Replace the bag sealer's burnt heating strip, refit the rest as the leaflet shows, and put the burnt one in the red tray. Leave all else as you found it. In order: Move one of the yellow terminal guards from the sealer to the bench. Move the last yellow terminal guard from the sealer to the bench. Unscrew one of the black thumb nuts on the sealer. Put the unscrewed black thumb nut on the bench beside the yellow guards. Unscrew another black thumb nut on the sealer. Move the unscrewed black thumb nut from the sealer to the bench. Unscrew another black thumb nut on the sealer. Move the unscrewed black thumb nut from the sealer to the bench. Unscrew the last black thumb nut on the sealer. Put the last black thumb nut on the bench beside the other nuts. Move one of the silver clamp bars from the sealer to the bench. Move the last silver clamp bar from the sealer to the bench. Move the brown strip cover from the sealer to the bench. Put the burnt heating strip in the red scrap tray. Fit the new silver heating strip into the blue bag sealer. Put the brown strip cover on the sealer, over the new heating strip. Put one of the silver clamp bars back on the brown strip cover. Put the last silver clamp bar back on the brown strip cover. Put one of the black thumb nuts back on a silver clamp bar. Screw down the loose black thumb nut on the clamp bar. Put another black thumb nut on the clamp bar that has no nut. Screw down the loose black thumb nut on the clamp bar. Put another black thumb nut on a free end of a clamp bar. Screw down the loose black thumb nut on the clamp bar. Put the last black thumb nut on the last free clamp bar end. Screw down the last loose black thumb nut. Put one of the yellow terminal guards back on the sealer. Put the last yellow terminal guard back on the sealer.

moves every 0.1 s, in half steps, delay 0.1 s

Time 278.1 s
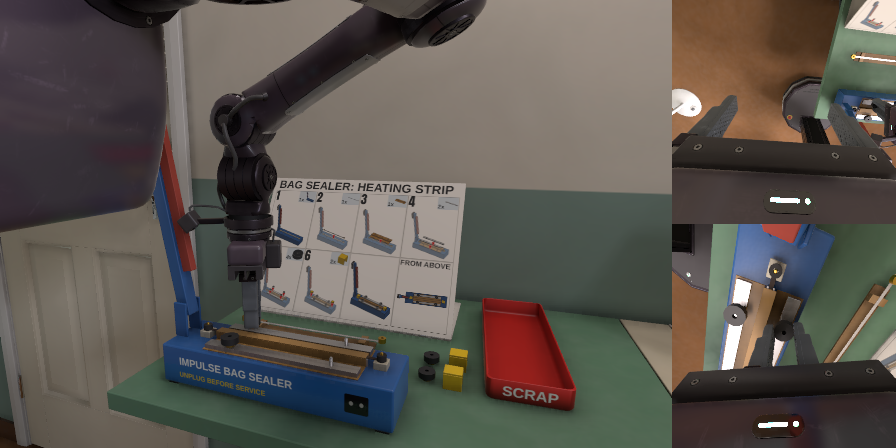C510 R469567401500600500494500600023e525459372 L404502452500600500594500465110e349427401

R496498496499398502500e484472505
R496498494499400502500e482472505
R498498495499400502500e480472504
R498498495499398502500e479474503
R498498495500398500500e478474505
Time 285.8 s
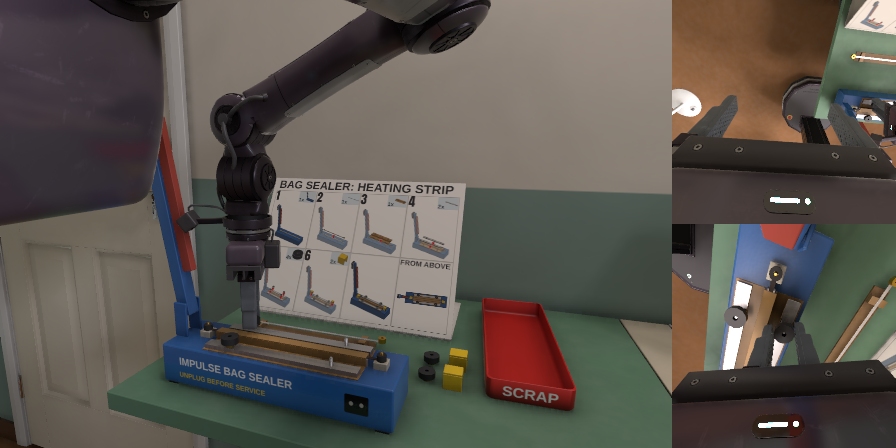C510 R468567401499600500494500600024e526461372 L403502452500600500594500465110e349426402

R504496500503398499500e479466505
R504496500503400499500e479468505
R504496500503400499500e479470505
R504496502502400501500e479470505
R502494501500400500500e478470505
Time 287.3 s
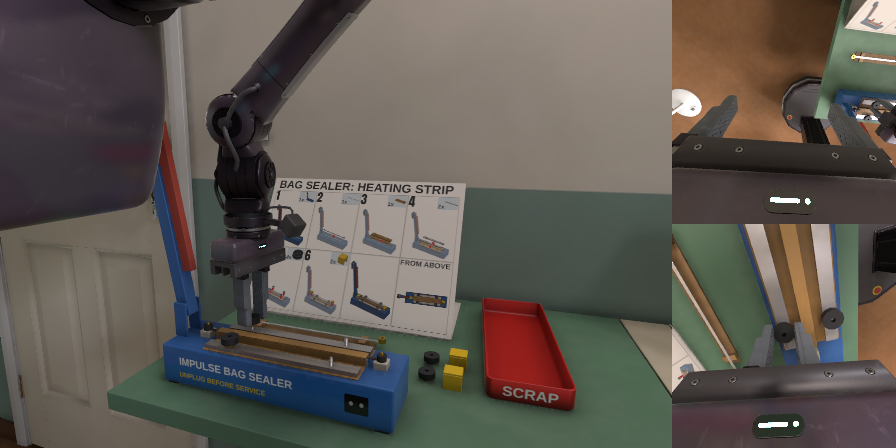C510 R468566401501600499448500414024e515444374 L404502452500600500594500465110e349427401

hold
R500496500
R500494500
R500490500
R500486500504502502500
R506482501504512502500
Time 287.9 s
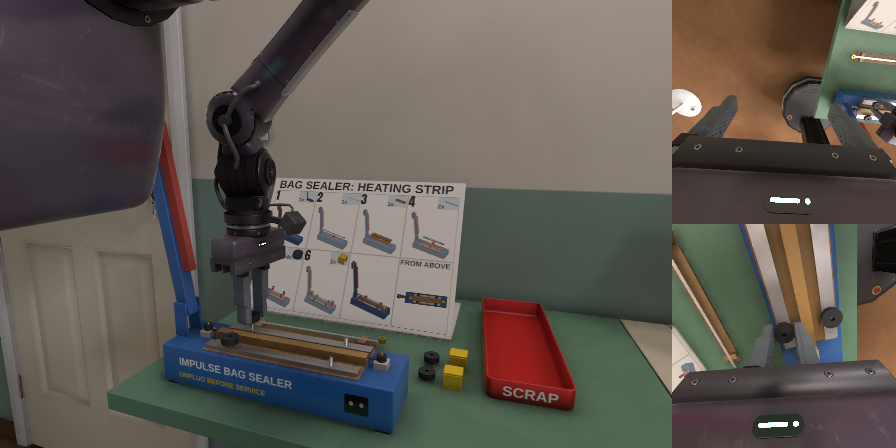C510 R468565401500600499448500414024e515444373 L403502452500600500594500465110e349427401

R514482498500522500500
R519484498500528500500
R521486497500534500500
R523486498500536500500
R525486499500536500500
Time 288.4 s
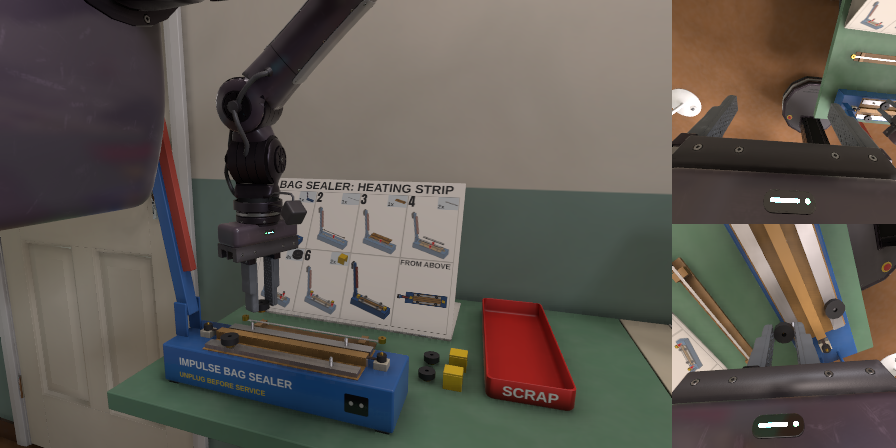C510 R473560401500600500429500430024e520442370 L403502452500600500594500465110e349427401

R527492500500536500500
R530496502500536500500
R534498503500536500500
R535500502500536500500
R533500501500536500500
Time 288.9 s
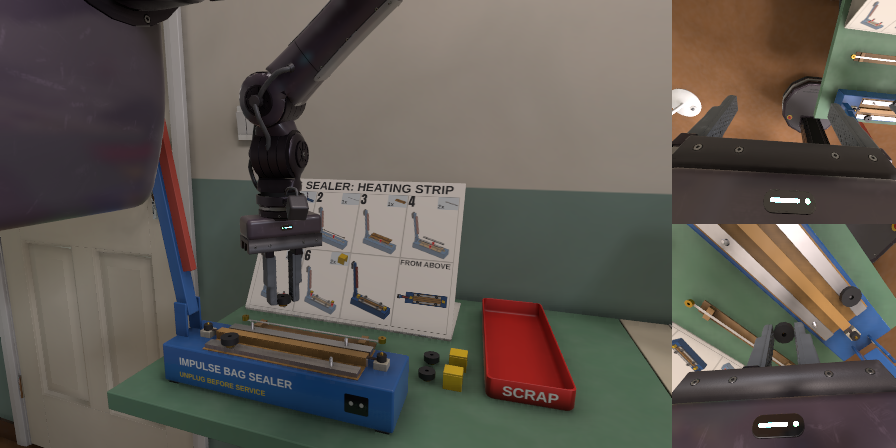C510 R480559403500600500410500456024e528443367 L403502452500600500594500465110e349427401

R533498501500536500500
R533498501501536498500e515502487
R533498501501536498500e514502489
R532498503500536500500e518506487
R532498503500536500500e518508487
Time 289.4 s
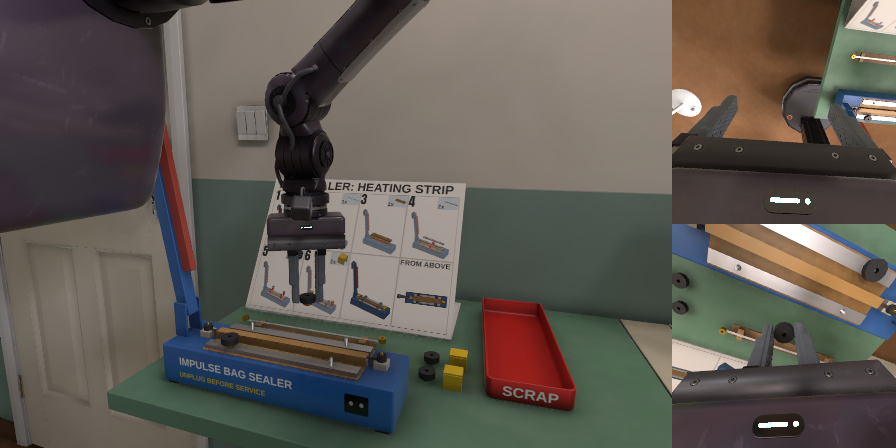C510 R490559404500600500400500493024e534445363 L403502452500600500594500465110e349427401

R533498501500536500500e518510487
R533498501500536500500e517508488
R533500501500536500500
R533500501500536500500e522520487
R531502500500536500500e525530486
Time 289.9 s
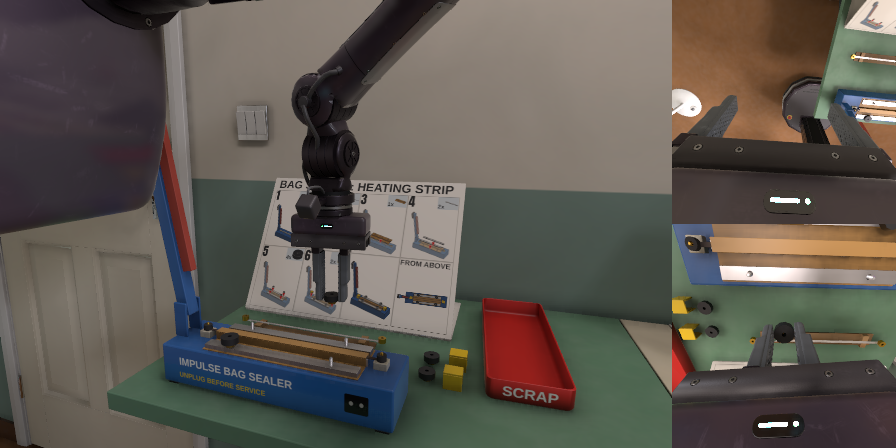C510 R499559405500600500404500528024e539447358 L404502452500600500594500465110e349427401

R531502500501536498500e520524487
R530504502501536498500e514516489
R530504502500536500500e512512490
R529504501500536500500e509510491
R530504502500536500500
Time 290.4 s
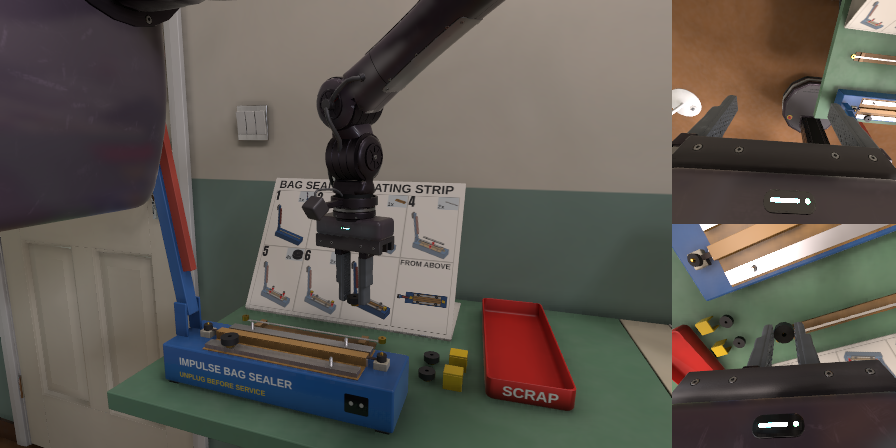C510 R508560406500600500420500560024e545452354 L404502452500600500594500465110e349427401

R530504502500536500500
R529504501500536500500
R529506501501536498500
R529506501501536498500
R530504502502536501500
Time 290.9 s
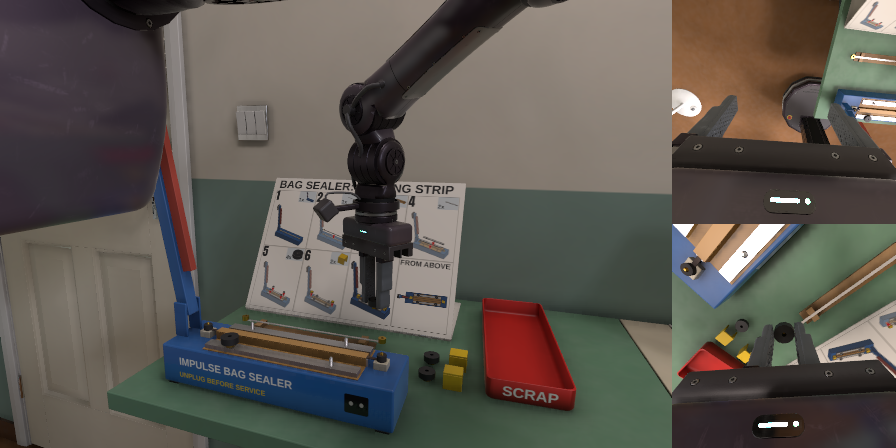C510 R516562407501600500446501584024e548455351 L404502452500600500594500465110e349427401

R530504503502536501500
R530506502500536500500
R529506501500536500500
R521510502500536500500e497508505
R513516500500536500500
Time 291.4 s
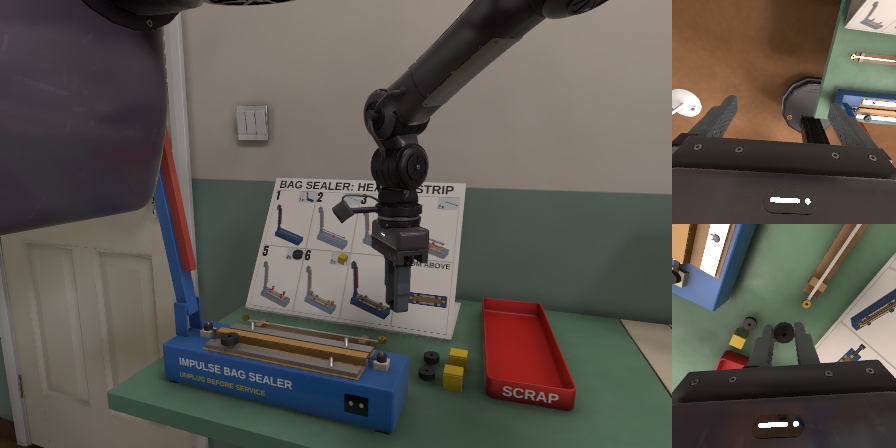C510 R524563408500600500475500597024e550458348 L404502452500600500594500465110e349427401

R512520499500536500500
R510520498500536500500
R509520500501536498500
R510520498501536498500
R510520498502536501500
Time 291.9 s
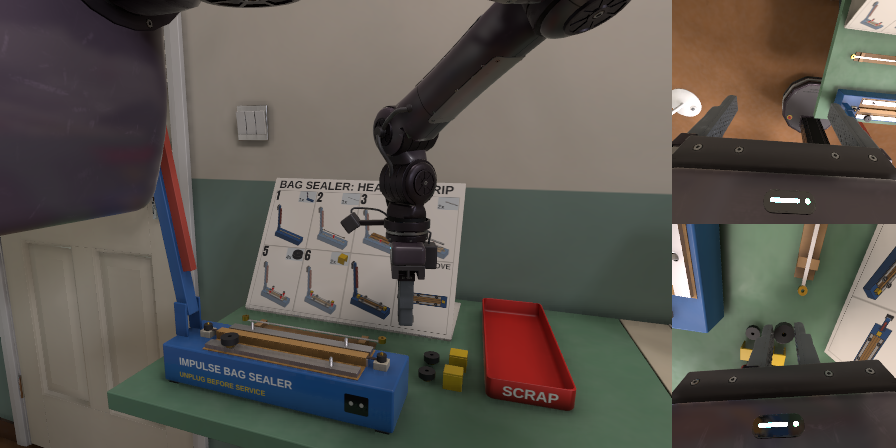C510 R527570408501600499514500599024e550463348 L404502452500600500594500465110e349427401

R509522500502534501500
R505528498500524500500
R504532497500512500500
R502536496
R501536498
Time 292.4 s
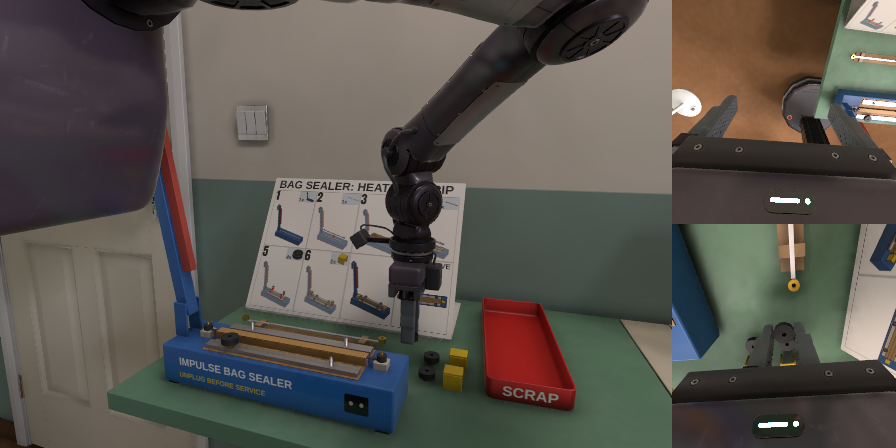C510 R530578408500600500536500593024e550468348 L404502452500600500594500465110e349427401

R498526499
R499516497e491506513
R499506497
hold
hold
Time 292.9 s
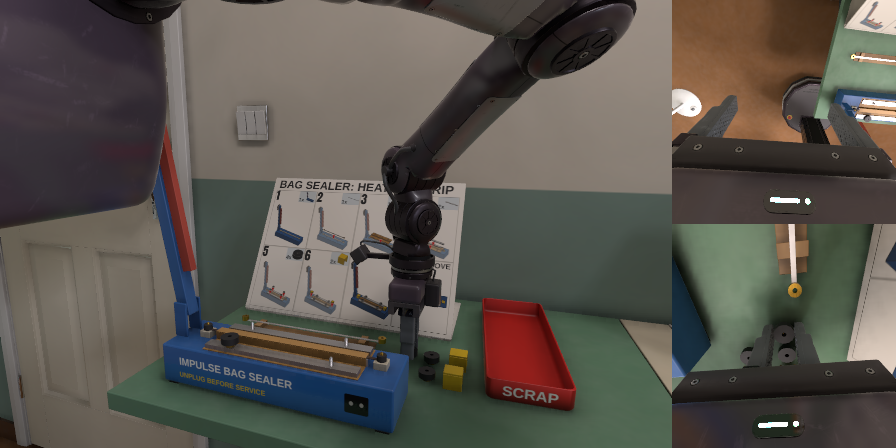C510 R529583408500600500536500593024e549471350 L404502452500600500594500465110e349427401

hold
hold
hold
R498498499
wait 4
R499500497
R499502497
R499502497
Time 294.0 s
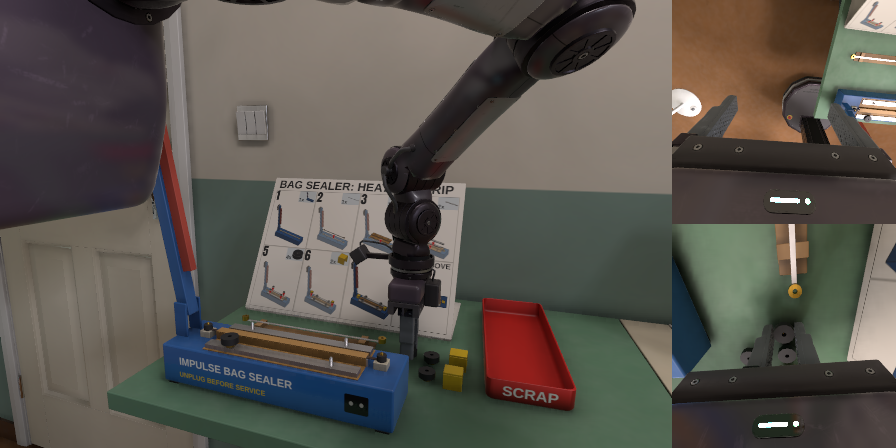C510 R529583408500600500536500593024e549471350 L404502452500600500594500465110e349427401

R499502497
hold
R499500497
R498502499
hold
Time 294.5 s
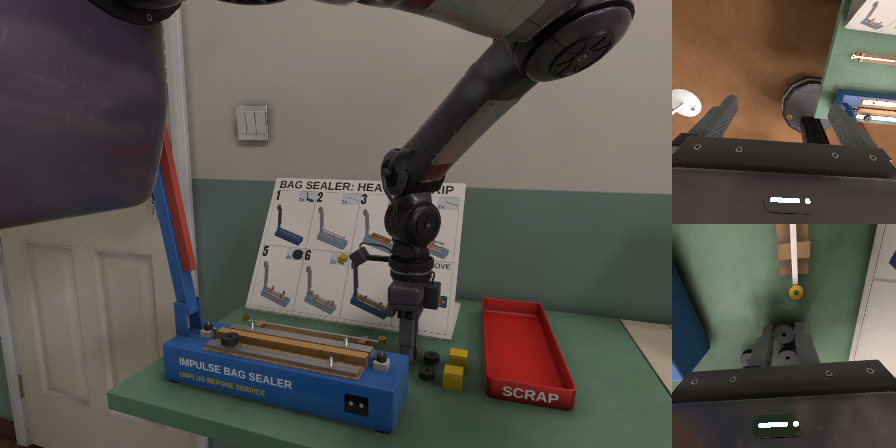C510 R529584408500600500536500593024e549472350 L404502452500600500594500465110e349427401

R499498497
hold
hold
hold
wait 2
R500498500500500500515
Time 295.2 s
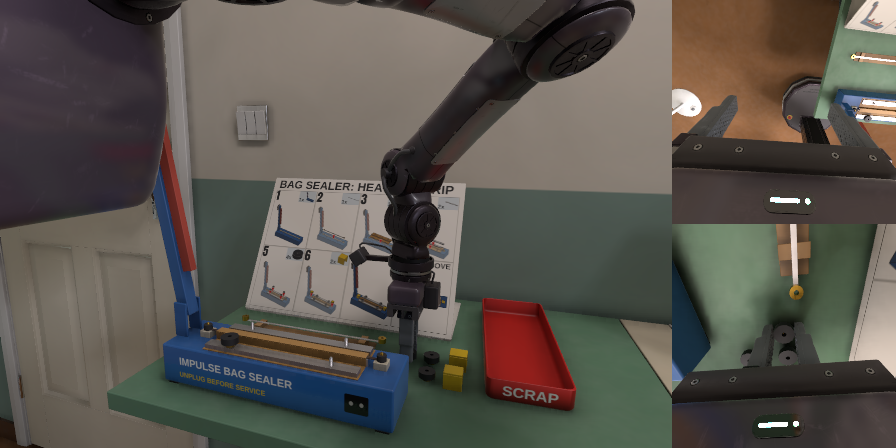C510 R529584408500600500536500593024e549472350 L404502452500600500594500465110e349427401

R500498500500500500509
hold
R499500497
hold
hold
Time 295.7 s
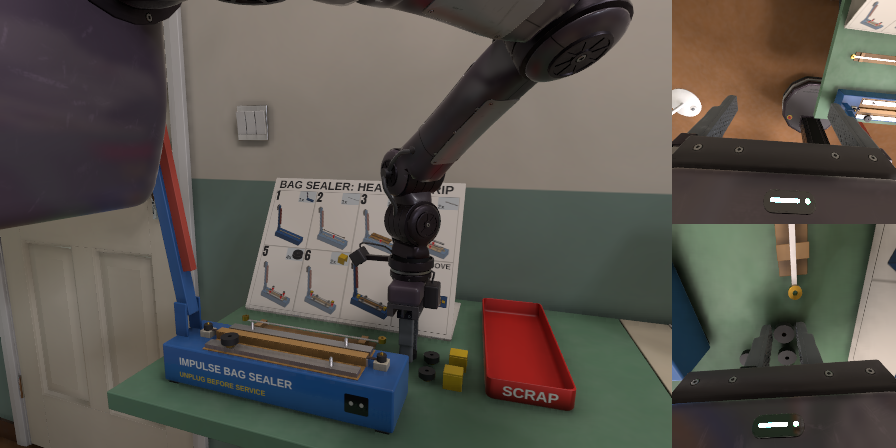C510 R529584408500600500536500593036e549472351 L404502452500600500594500465110e349427401

hold
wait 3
R499492497
R499484497
R501474498
R499466497502502501500
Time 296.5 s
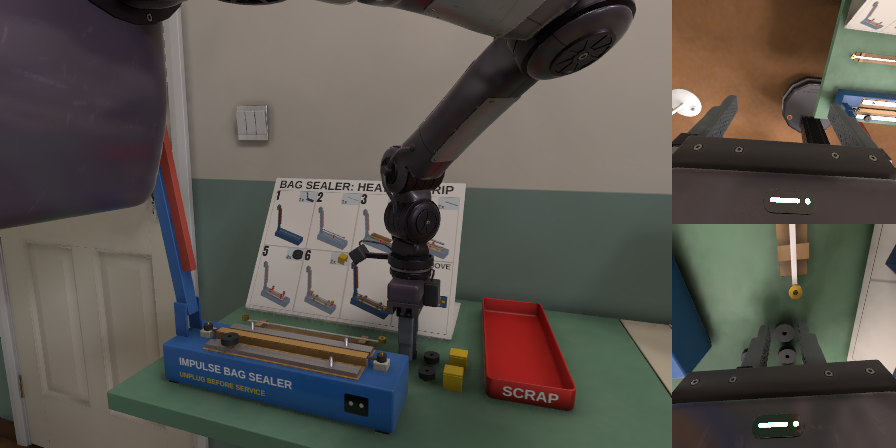C510 R529583409500600500536500593033e549471350 L404502452500600500594500465110e349427401

R491458496502508501500
R481452493500516500500
R470450488500524500500
R461450485500530500500
R457454483500534500500
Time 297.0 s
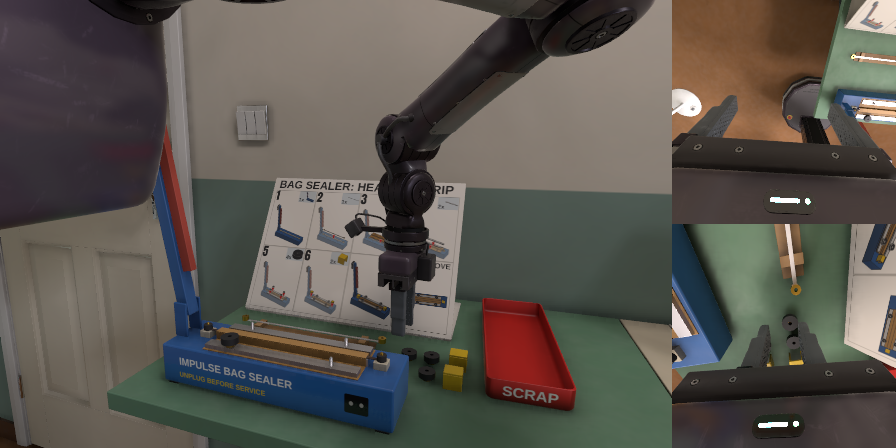C510 R525571407500600501546499589033e552466347 L404502452500600500594500465110e349427401

R451458482500534500500
R441470480498532499500e489492517
R433482478498532499500e487496522
R431488477499534502500e488502521
R431488477499534502500
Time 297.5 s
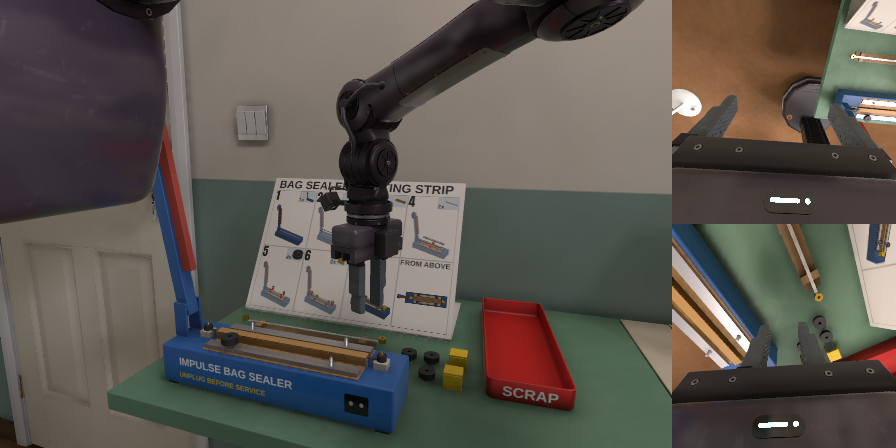C510 R510562402501600501572499569033e551464348 L404502452500600500594500465110e349427402

R431486477500534500500e481498529 Le507498504
R432490475500534500500e474488534
R433492478500532500500e474490534
R431498477500530500500e471500537
R429502476500530500500e464496540
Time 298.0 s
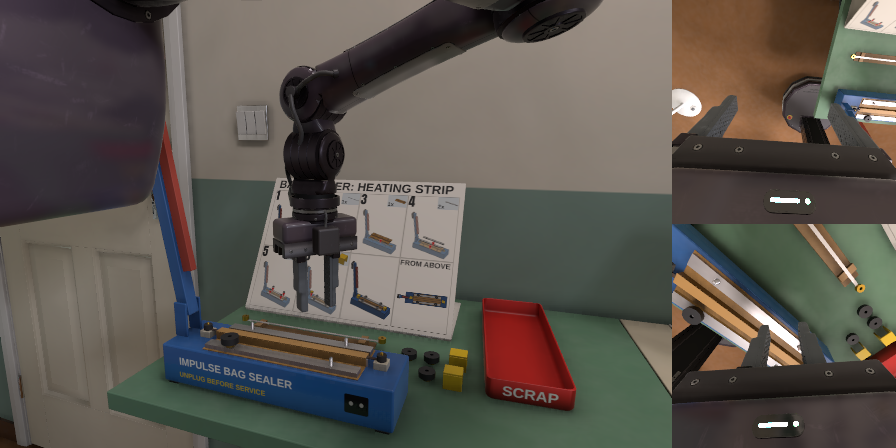C510 R491559396501600500591499542033e545463355 L404502452500600500594500465110e349427401

R429502476499530502500e460494540
R432502475499528502500e462504537
R434502476500528500500
R440506477500524500500
R452510480502518501503
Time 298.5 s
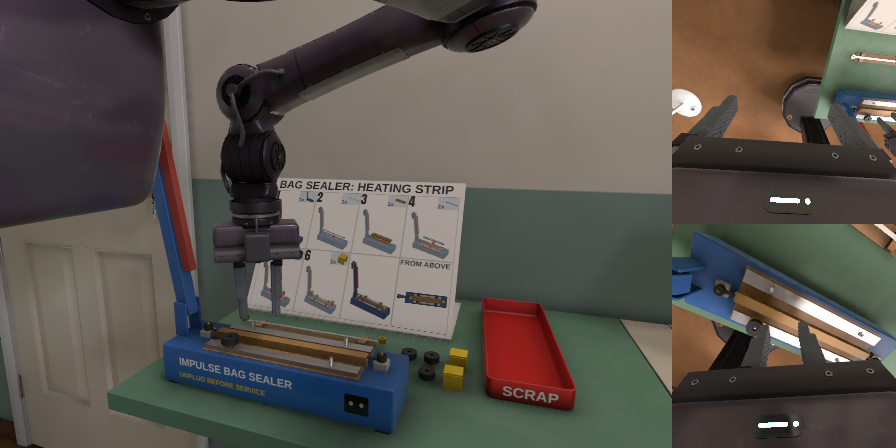C510 R472560390501600500599499516033e535463366 L403502452500600500594500465110e349426401

R469512487502510501500
R482514491
R492512494
R497508496500500500496
R499502497
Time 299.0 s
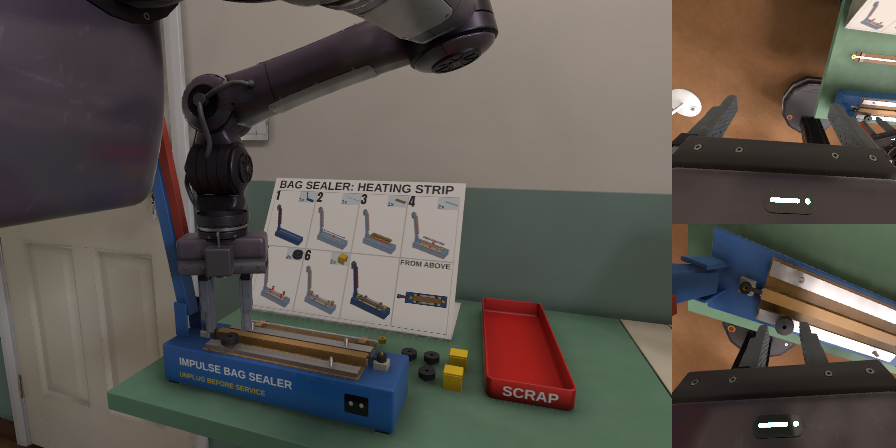C510 R463563387501600500600499507036e529467370 L403502452500600500594500465110e349426401

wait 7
R502500496
hold
R502500496
hold
hold
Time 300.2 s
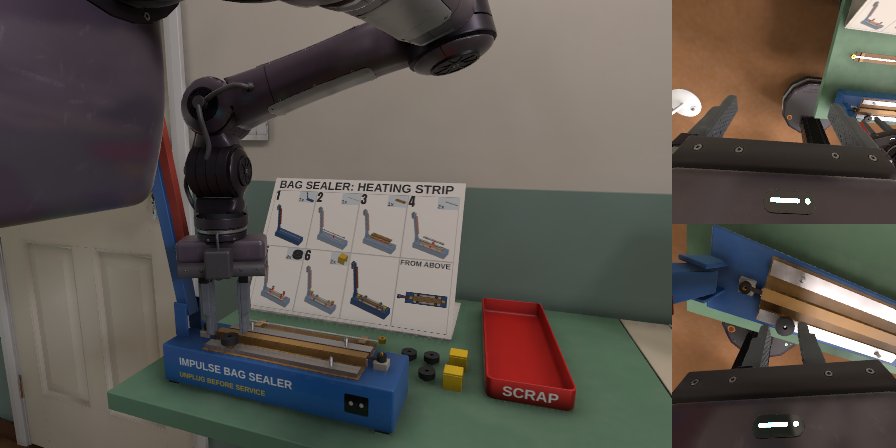C510 R463564387501600500600499507032e529468371 L403502452500600500594500465110e349426401

R502502496
R504506497
R503510499499500502500
R503512499
R502512496
R502508496
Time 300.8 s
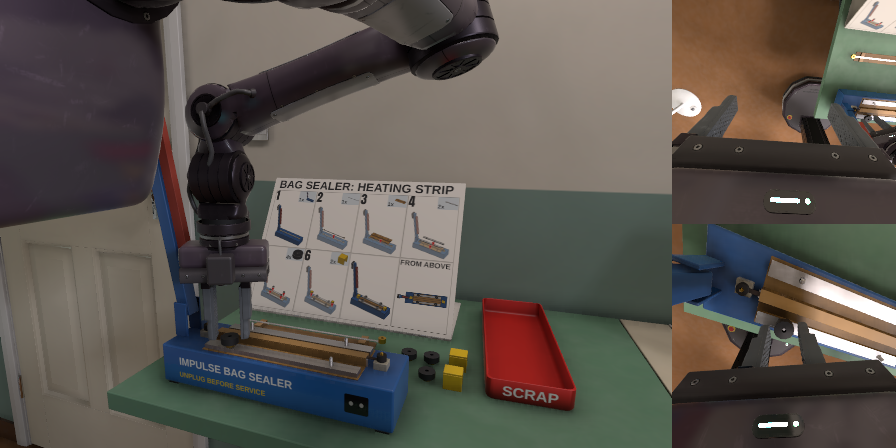C510 R463566387500600500600500507032e529469370 L403502452500600500594500465110e349426401

hold
hold
hold
R500500496
R500500496500500500495
R500498496
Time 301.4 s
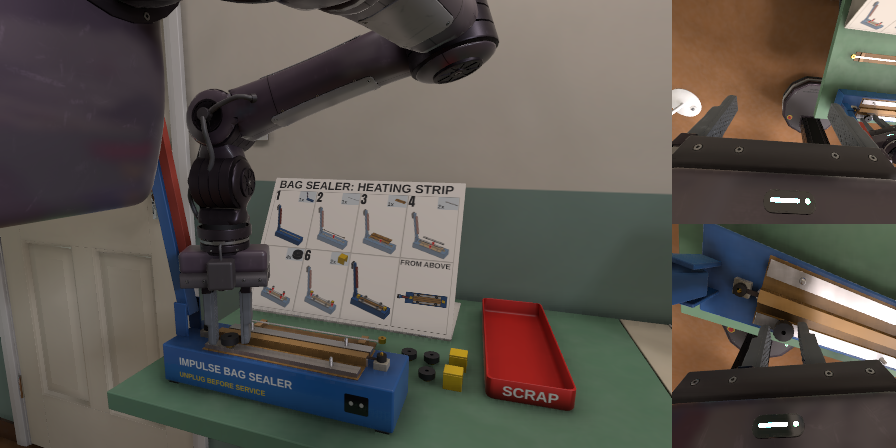C510 R463567387500600500600500507032e529470370 L403502452500600500594500465110e349426401

R499498497
hold
R501500498500500500495
hold
R499498497500500500495
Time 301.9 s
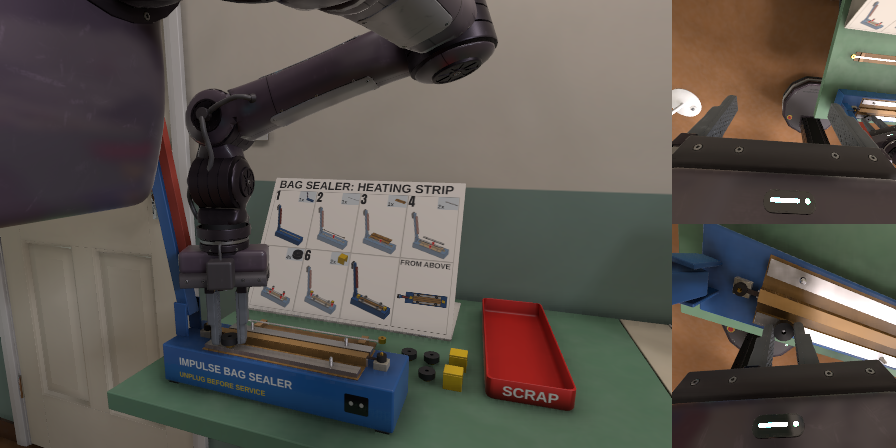C510 R463567387500600500600500507023e529470370 L403502452500600500594500465110e349426401

hold
R499498497502500501495
hold
R499498497500500500504
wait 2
R499498497499474502500e499486502
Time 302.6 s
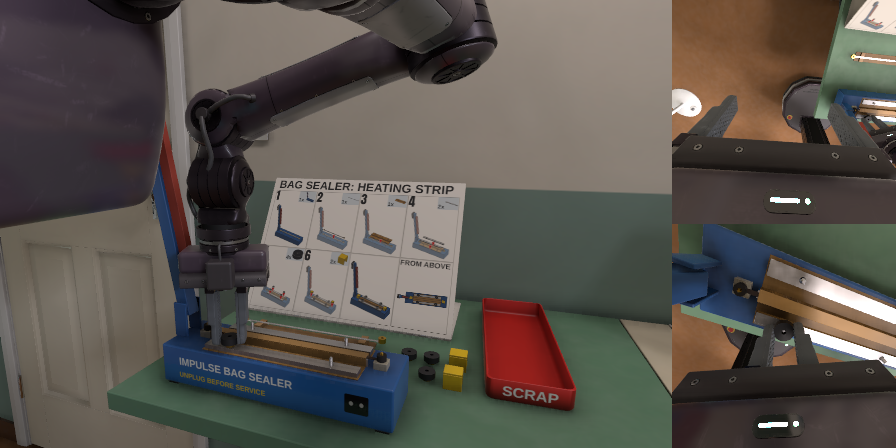C510 R463567387501600500600499506022e529470371 L404502452500600500594500465110e349426401

R499498497499444502500
R499498497500420500500
R499498497500404500500
R499500497500396500500e490474506
R499500497499394502500e488472505
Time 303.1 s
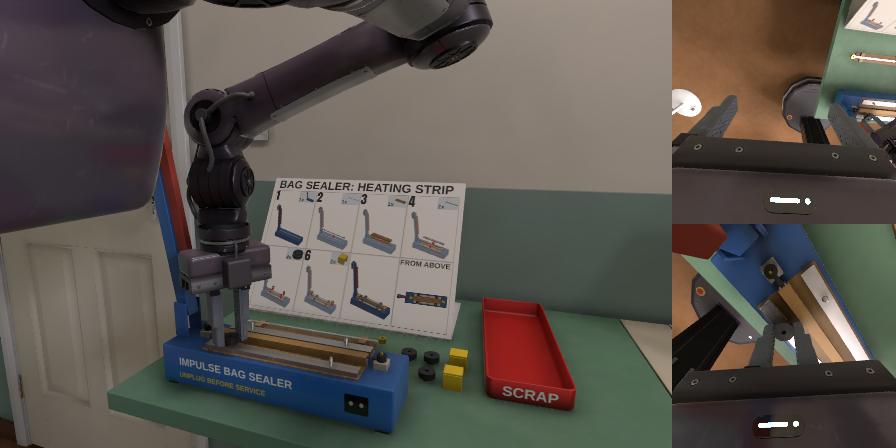C510 R464567387501600500574500567022e527466372 L404502452500600500594500465110e349427401

R499500497499396502500e488472505
R497500496500396500500e486474506
R497500496500396500500e486474506
R498500495499396502500e485474504
R498500495499396502500e485472504
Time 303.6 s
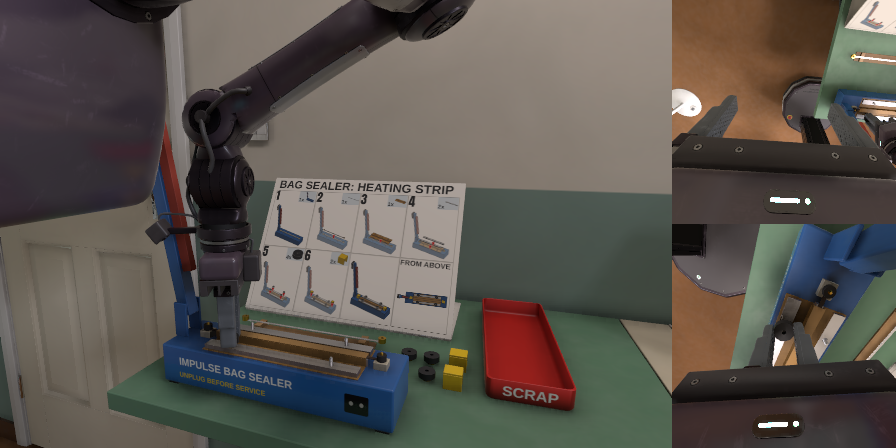C510 R463567387501600500483500599022e523458373 L404502452500600500594500465110e349426401

R498500495500396500500e482474505
R498500495500396500500e480474504
R499500493499396502500e480474504
R499500493497396501500e479472503
R499500493498398499500e477474502
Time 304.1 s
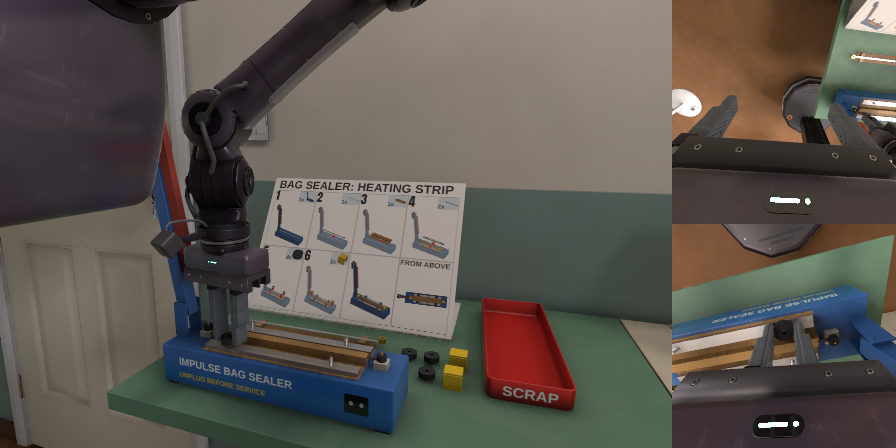C510 R463567388500600501408500539022e518449374 L403502452500600500594500465110e349426401

R499500493500414500500e479480501
R499500493500434500500e483484503
R500500491500462500500
hold
R502500492
